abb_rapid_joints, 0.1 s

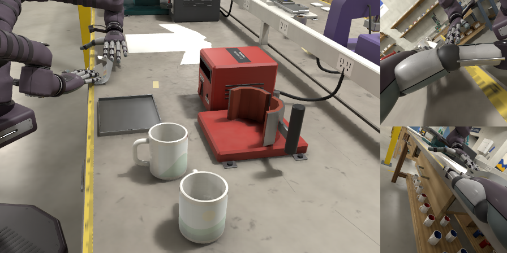R joints -17 60 48 113 24 5 -81, 232 327 821, -23 36 -90, -20 89 41, 32, tips 61 118 82, 27 160 110, 4 171 116, -18 161 111, -42 137 96. L joints -36 -58 -80 99 -8 84 -98, 183 565 852, 29 -33 -90, -59 68 -44, 114, tips 127 22 46, 27 -160 110, 5 -171 116, -17 -155 119, -41 -136 96. Torso joints 426. Camera 1119 -381 1366, -45 74 -50, 84 54 3
T_ROB_R: MoveAbsJ [-16.5,59.9,47.6,113.3,24.2,4.8,-81.1], vmax, fine, tool0;
T_ROB_R: g_MoveTo 31.9;
T_ROB_R: Set_thumb [61.5,118.2,82.5];
T_ROB_R: Set_index [26.7,159.5,110.0];
T_ROB_R: Set_middle [3.7,170.7,116.2];
T_ROB_R: Set_ring [-18.4,161.2,110.8];
T_ROB_R: Set_little [-41.9,136.7,96.0];
T_ROB_L: MoveAbsJ [-36.4,-57.7,-80.2,99.3,-8.4,84.3,-98.1], vmax, fine, tool0;
T_ROB_L: g_MoveTo 114.2;
T_ROB_L: Set_thumb [126.6,21.9,46.1];
T_ROB_L: Set_index [26.7,-159.7,109.9];
T_ROB_L: Set_middle [4.7,-170.8,116.1];
T_ROB_L: Set_ring [-17.1,-154.6,119.1];
T_ROB_L: Set_little [-41.5,-136.0,96.0];
Set_torso [425.7];

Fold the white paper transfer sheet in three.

T_ROB_R: MoveAbsJ [-18.3,59.3,45.9,112.7,24.5,5.7,-79.9], vmax, fine, tool0;
T_ROB_R: g_MoveTo 31.8;
T_ROB_R: Set_thumb [61.3,118.1,82.9];
T_ROB_R: Set_index [26.7,159.7,109.8];
T_ROB_R: Set_middle [3.7,170.4,116.9];
T_ROB_R: Set_ring [-19.3,153.0,119.4];
T_ROB_R: Set_little [-41.8,136.6,96.1];
T_ROB_L: MoveAbsJ [-33.2,-58.0,-79.4,102.2,-8.4,82.2,-99.2], vmax, fine, tool0;
T_ROB_L: Set_thumb [126.8,21.6,46.3];
T_ROB_L: Set_index [26.8,-159.9,109.9];
T_ROB_L: Set_middle [4.6,-171.0,116.4];
T_ROB_L: Set_ring [-17.3,-157.4,115.8];
T_ROB_L: Set_little [-41.5,-136.8,95.2];
